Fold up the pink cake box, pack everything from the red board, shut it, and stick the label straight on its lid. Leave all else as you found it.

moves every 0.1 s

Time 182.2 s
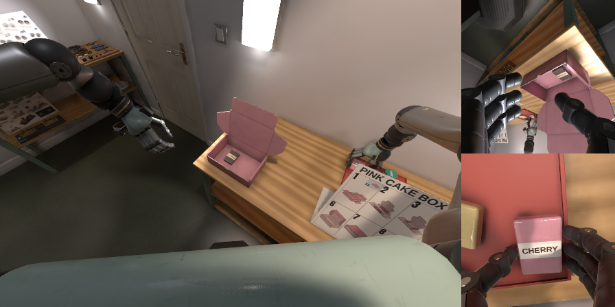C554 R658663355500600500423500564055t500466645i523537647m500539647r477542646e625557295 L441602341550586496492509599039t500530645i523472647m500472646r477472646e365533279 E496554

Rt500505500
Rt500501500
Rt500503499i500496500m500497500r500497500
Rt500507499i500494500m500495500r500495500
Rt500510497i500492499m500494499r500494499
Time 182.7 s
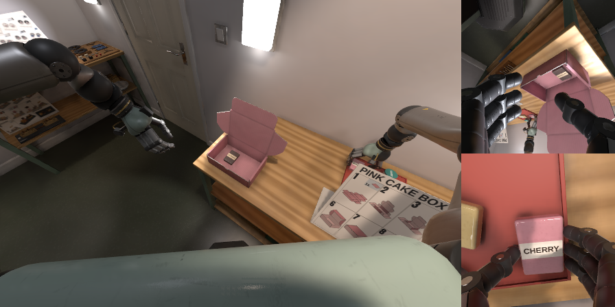C554 R658663355500600500423500564051t500469645i523537647m500538647r477540646e625557295 L441602341550586496492509599039t500530645i523472647m500472646r477472646e365533279 E496554

Rt500509498i500493499r500496500
R499492499t500511498i500491499m500493499r500495500
R500480499
R499470499
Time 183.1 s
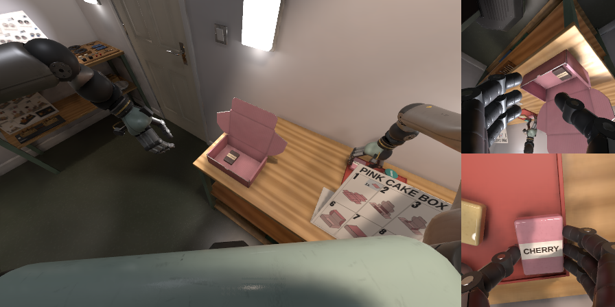C554 R658659355500600500423500564050t500470645i523536647m500537646r477538647e626555294 L441602341550586496492509599039t500530645i523472647m500472646r477472646e365533279 E496554

R499467498500501500500
R499474499
R499487499
hold
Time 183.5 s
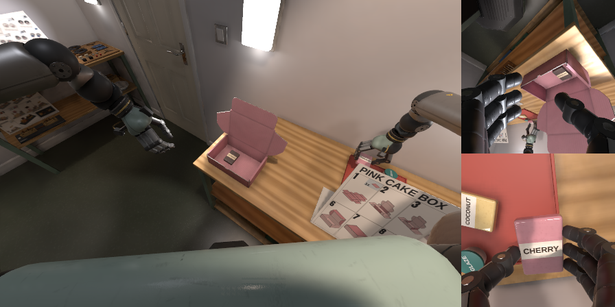C554 R658649355500600500424500565049t500470645i523536647m500537646r477538647e628550292 L441602341550586496492509599039t500530645i523472647m500472646r477472646e365533279 E496554

R499499499
hold
hold
hold
R499498498
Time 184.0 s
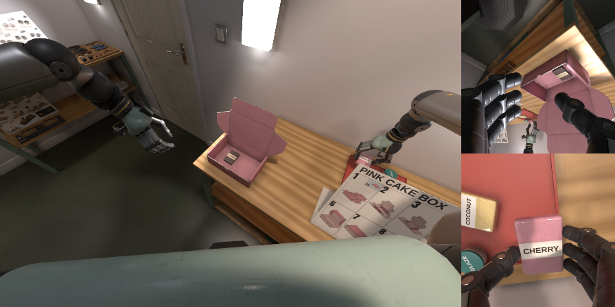C554 R658650355500600500424500565049t500470645i523536647m500537646r477538647e628550292 L441602341550586496492509599039t500530645i523472647m500472646r477472646e365533279 E496554

hold
hold
hold
R479494498500499500500
R459491497
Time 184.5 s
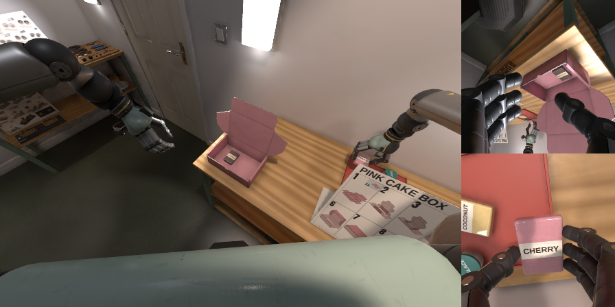C554 R652648354500600500423500564049t500470645i523536647m500537646r477538647e629549290 L441602341550586496492509599039t500530645i523472647m500472646r477472646e365533279 E496554

R450489497500499500500
R448489497500498500500e505493492
R446490497e503493496
R448491495500499500500e500495499
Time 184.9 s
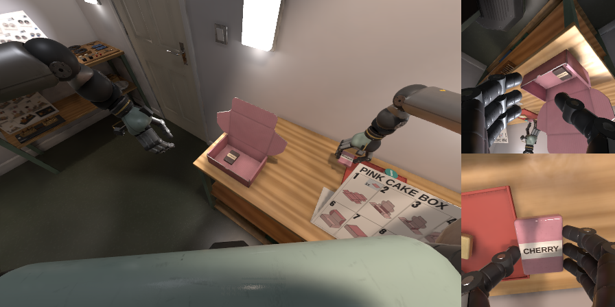C554 R633645354500600500422500563049t500470645i523536647m500537646r477538647e632546285 L441602341550586496492509599039t500530645i523472647m500472646r477472646e365533279 E496554

R448491493
R449492488500499501500
R449492484
R451494480500499501500
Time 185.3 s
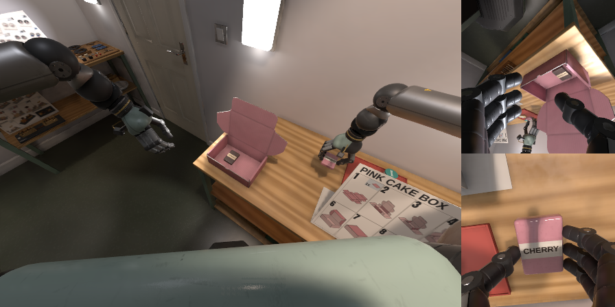C554 R610641349500600501421500562049t500470645i523536647m500537646r477538647e633545283 L441602341550586496492509599039t500530645i523472647m500472646r477472646e365533279 E496554

R453495478
R454496477499499500500e495496508
R453497478e493495512
R450497480500499501500e490496516
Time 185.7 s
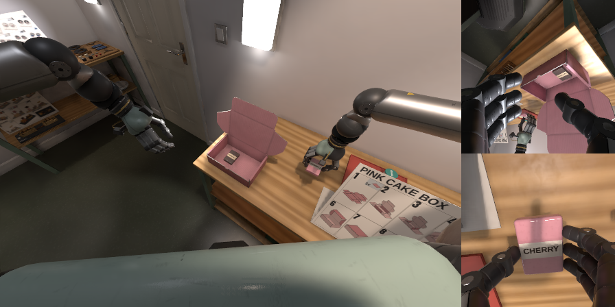C554 R590640340500600500421500561049t500470645i523536647m500537646r477538647e632544285 L441602341550586496492509599039t500530645i523472647m500472646r477472646e365532279 E496554

R450497483500499501500
R449498487
R448500490
R446499493e471494536
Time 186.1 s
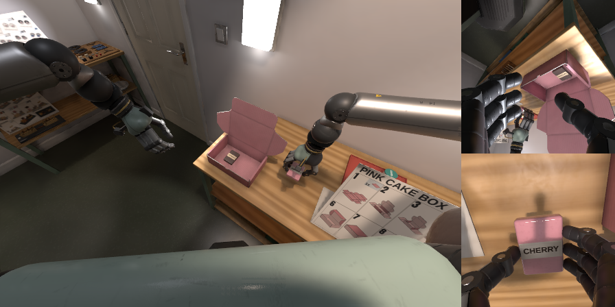C554 R565640334500600500420500560049t500470645i523536647m500537646r477538647e625544296 L441602341550586496492509599039t500530645i523472647m500472646r477472646e365533279 E496554

R447500497500499500500e466488538
R448500501e461489538
R449499506e459494535
R450499510e457498532
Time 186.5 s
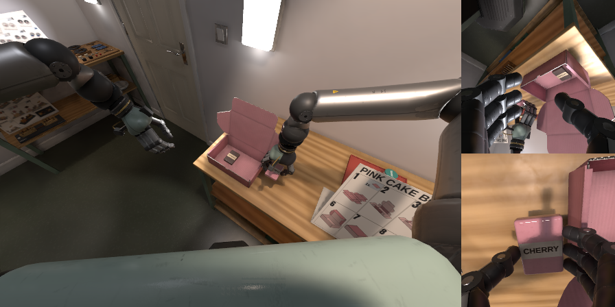C554 R543640335500600500420500560049t500470645i523536647m500537646r477538647e608539312 L441602341550586496492509599039t500530645i523472647m500472646r477472646e366532279 E496554

R453499516e457500528
R455499521e456500525
R457499526e457500521
R459498530500499501500
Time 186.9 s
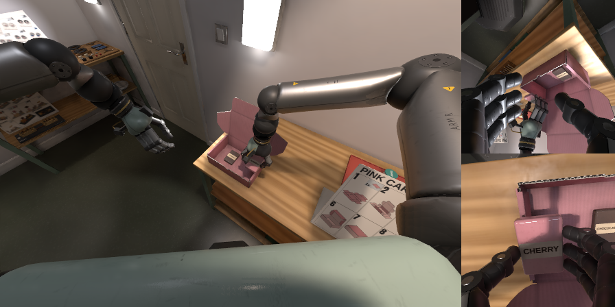C554 R523640346500600500420500559049t500470645i523536647m500537646r477538647e589539323 L441602341550586496492509599039t500530645i523472647m500472646r477472646e366532279 E496554

R462499533
R463498535
R463500535
R464503533
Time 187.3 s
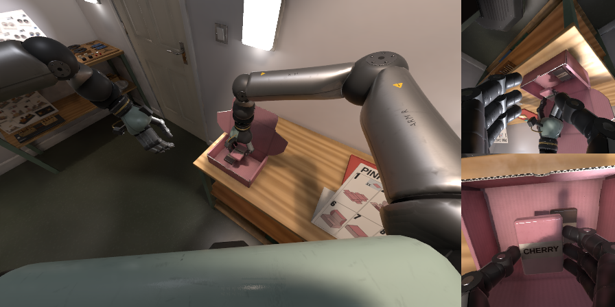C554 R506640361500600499419500559049t500470645i523536647m500537646r477538647e570540328 L441602341550586496492509599039t500530645i523472647m500472646r477472646e366532278 E496554

R472516526
R483528516
R494534508e480520501
R501534502
